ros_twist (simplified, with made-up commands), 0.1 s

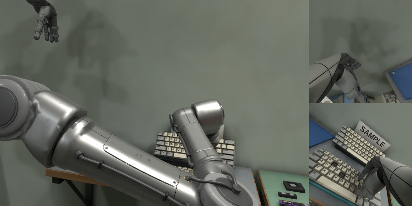R 472 -621 49, -1 0 -100, 97 -23 -1, 11, tips 15 31 134, 17 69 136, 7 47 76, -11 44 68. L 584 -68 441, 0 0 -100, -100 0 0, 104, tips 9 10 133, 25 -112 135, 6 -113 135, -11 -113 131. Base. Camera -398 -495 407, 98 4 -17, 5 -100 6

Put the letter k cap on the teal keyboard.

right_twist: {linear: {x: -0.060, y: 0.020, z: 0.006}, angular: {x: 0.11, y: 0.24, z: 0.00}}
right_gripper: {position: 0.012}
right_thumb: {thumb_x: 0.000, thumb_y: 0.000, thumb_z: 0.000}
right_index: {index_x: 0.000, index_y: 0.000, index_z: 0.000}
right_middle: {middle_x: 0.001, middle_y: 0.001, middle_z: 0.011}
right_ring: {ring_x: 0.000, ring_y: 0.000, ring_z: 0.016}
left_twist: {linear: {x: 0.000, y: 0.000, z: 0.000}, angular: {x: 0.00, y: 0.00, z: 0.00}}
left_gripper: {position: 0.104}
left_thumb: {thumb_x: 0.000, thumb_y: 0.000, thumb_z: 0.000}
left_index: {index_x: 0.000, index_y: 0.000, index_z: 0.000}
left_middle: {middle_x: 0.000, middle_y: 0.000, middle_z: 0.000}
left_ring: {ring_x: 0.000, ring_y: 0.000, ring_z: 0.000}
cmd_vel: {linear: {x: 0.000, y: 0.000}, angular: {z: 0.00}}
